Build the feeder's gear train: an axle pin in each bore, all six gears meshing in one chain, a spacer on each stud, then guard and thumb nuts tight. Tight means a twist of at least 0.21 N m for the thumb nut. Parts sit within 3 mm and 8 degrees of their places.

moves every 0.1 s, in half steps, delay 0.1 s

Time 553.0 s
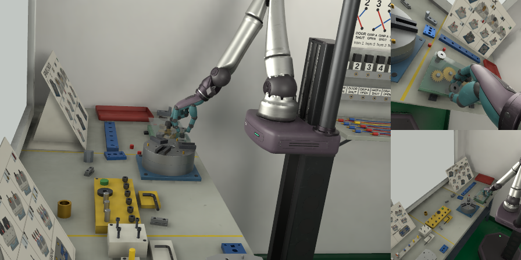C517 R502637704500600499401501512021t515527624i525563625m505564625r489543556l478542551e567508727

R503496500503596500500
R503498500503596500500
R504498498501596498500
R504498498501594498500e434520489
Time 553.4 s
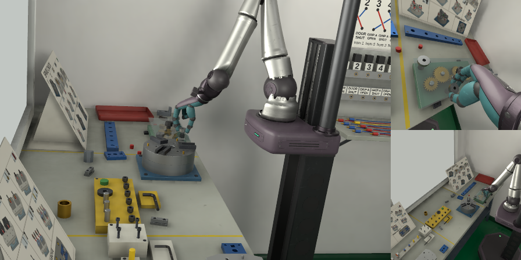C517 R502637704500600500425500567021t515527624i525562625m506563625r489543556l478542551e555507716

R504498498501594498500e433526496
R504498498501596498500e432530501
R503498497501596498500
R503498497501596498500
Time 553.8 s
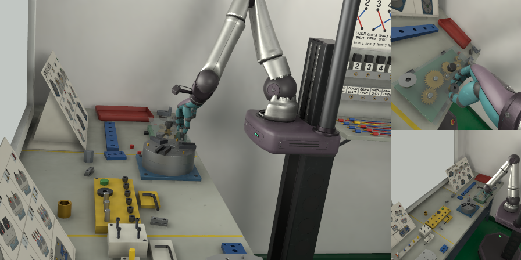C517 R502637704500600500463500593020t515527624i525562625m506564625r489543556l478542551e547510716

R503498497501596498500
R503498497500596500500
R503498497500596500500
R501498498500594500500
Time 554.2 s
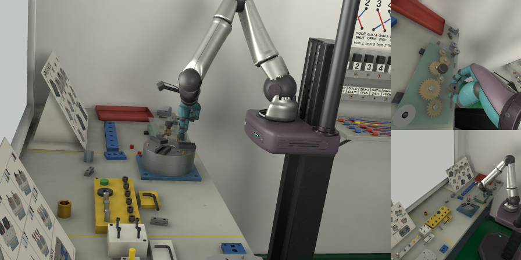C517 R501637704500600501517499599020t515528624i525563625m505564625r489543556l478542551e537516716

R501498498500594500500
R501496498500596500500
R501496498500596500500
R501498498500596500500e484524528
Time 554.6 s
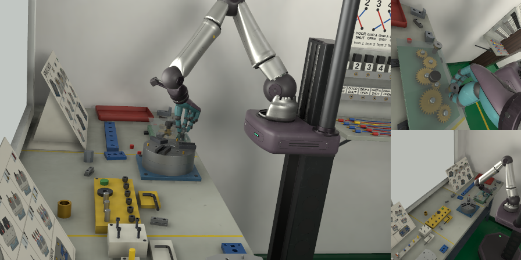C517 R501637704500600501565499576020t515528624i525563625m505564625r489543556l478542551e532520717

R501498498500590500500
R501498498500580500500
R501496498500566500500
R500496500500552500500
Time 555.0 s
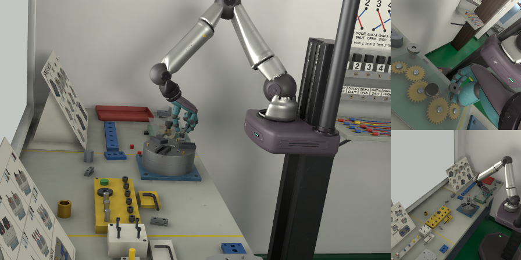C517 R501637704501600501593499537020t516528624i525563625m506564625r489543556l478542551e530523721

R500496500500536500500
hold
Rt501510498i498494499m500495498
R501498498499502502500t501500500i500500501m500499500
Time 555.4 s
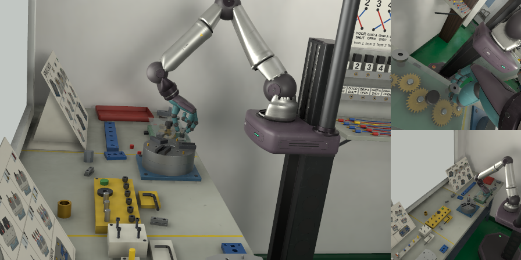C517 R501637704501600501599499517021t516528624i525563626m506564625r489543556l478542551e530524723

Rt500498500i500502500m500502500
Rt500496500i500504499m500504500
Rt499490500i500511499m500511500r500499502l500499501
Ri500512499m500510500r501496503l500498505
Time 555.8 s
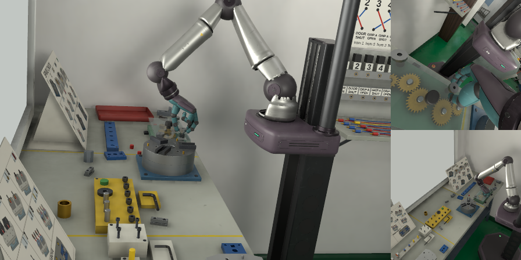C517 R501637703501600500599499517027t516525624i525567626m506567626r489543556l478542551e530524723

R502498501t499495500i499508500m501507500r500499505l500499504
Ri499502500r500499503l501498504
Rt500501500r500501505l501499504
Rm500499500r500499505l501499504
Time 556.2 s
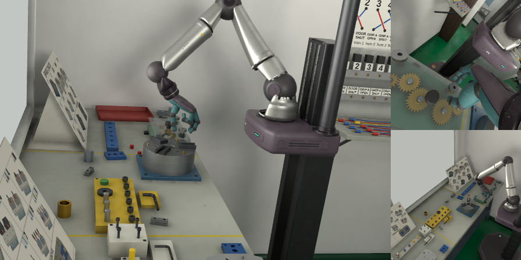C517 R501636703501600500599499517043t515518624i524576625m506576626r490541560l478539555e530524723

Rr500499505l500501503
Rr500500502l500500502
Rr500500501
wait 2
R503500500500490500500
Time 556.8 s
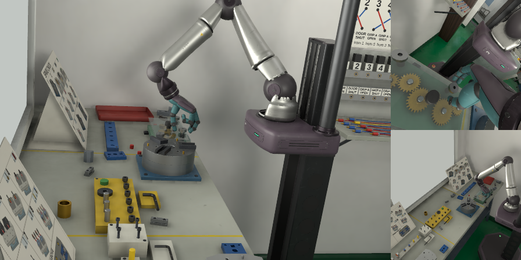C517 R501636703501600500599499517042t515518624i524576625m506575626r490540566l478539560e530524723

R503500500500476500500
R503498500500458500500
R503498500500442500500
R503498500500424500500
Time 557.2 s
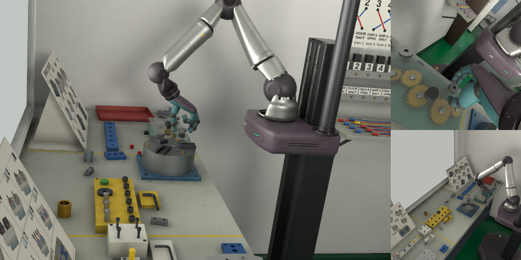C517 R501637704501600500595499531042t515518624i524576625m506575626r490540566l478539560e530524722

R503498500500408500500
R503498500500394500500
R503498500500382500500
R503498500500376500500
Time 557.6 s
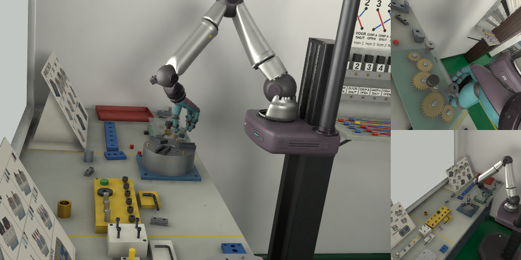C517 R501637704501600500567500574042t515518624i524576625m506575626r490540566l478539560e531521719

R503498500500374500500
R503498500500374500500
R503498500500374500500e564462498
R503498500500372500500e573460503
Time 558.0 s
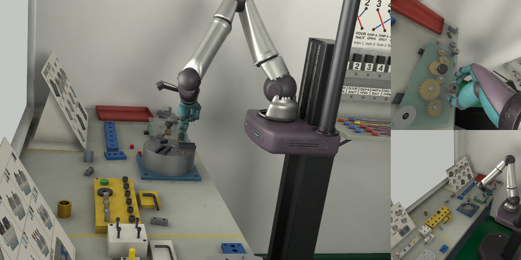C517 R501636703501600500503500600042t515518624i524576625m506575626r490540566l478539560e537515715

R504498501500372500500e581460505
R504498501500372500500e588462503
R504498501499374502500e591466506
R504500501499376502500e589474514
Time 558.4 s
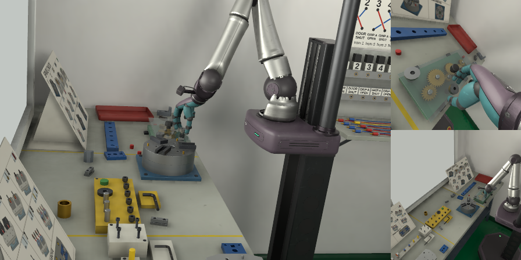C517 R501636704501600501436500577042t515518624i524576625m506575626r490540566l478539560e549509716

R506500499498376499500e584488533
R507500501498376499500e579504565
R504502501498374499500e576526599
R505502504498374499500m500501500e575546626
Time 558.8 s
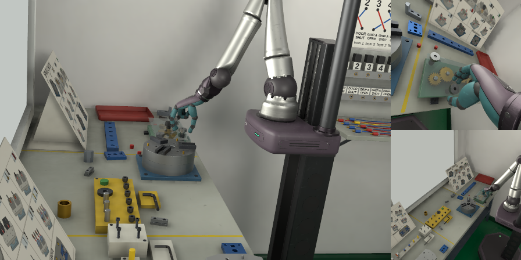C517 R501636703501600500400501509041t515518624i524576625m506574626r490540566l478539560e566507724

R502500507499374502500e567564636
R501496508497374503500e552576631
R498496509497374503500e530582621
R498498509497374500500e504586605
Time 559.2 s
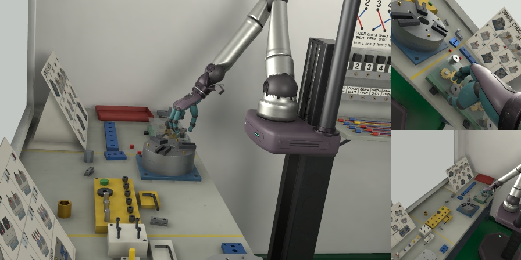C517 R502636703501600501414501449042t515518624i524576625m506575626r490540566l479539560e573514739

R498500506497374500500e476586589
R498500506498374499500e453582573
R497500503498374499500e432578558
R499500502498374499500e416572539
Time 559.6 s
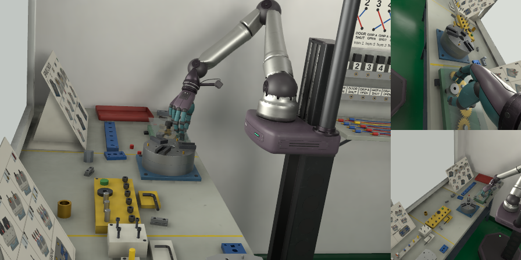C517 R502636704500600501477501403042t515518624i524576625m506575626r490540566l479539560e569530757

R497500500498374499500
R498498499498374499500
R497498497498374499500
R497498497498372499500
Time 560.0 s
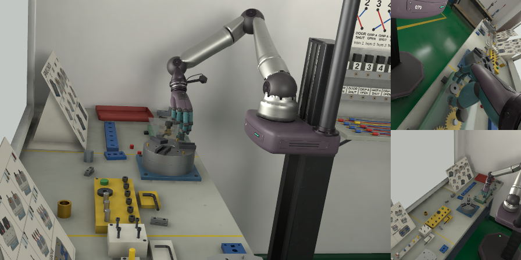C517 R502636704500600500538500407042t515518624i524576625m506575626r490540566l479539560e558538760

R498500496500374497500
R500500497501378498500
R501498496501386498500
R501498496501400498500
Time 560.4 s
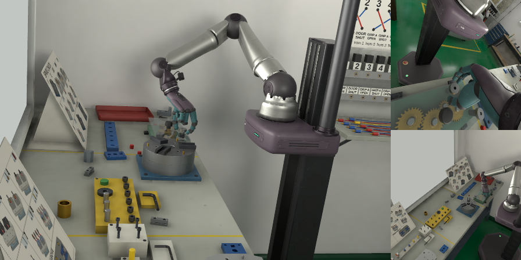C517 R501637704500600500589500454042t515518624i524576625m506575626r490540566l479539560e542544756

R499498494501416498500e450512472
R500498497500434500500
R500498497500450500500
R501500498500468500500
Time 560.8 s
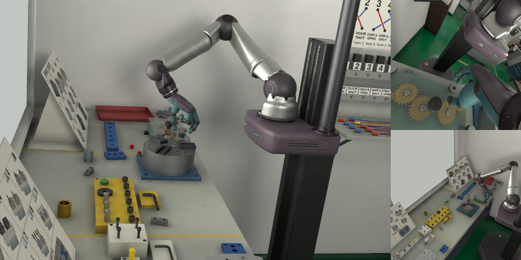C517 R501636704500600500600500502042t515518624i524576625m506575626r490540566l479539560e533546751

R503500497
hold
hold
hold
